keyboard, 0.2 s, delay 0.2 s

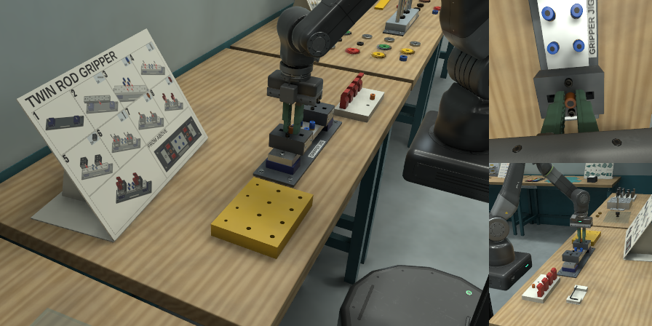R 114 522 982, 0 100 0, 89 0 -46, 13. Base. Camera 616, 1 53 85, 100 -1 0

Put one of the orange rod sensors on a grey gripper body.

> z13
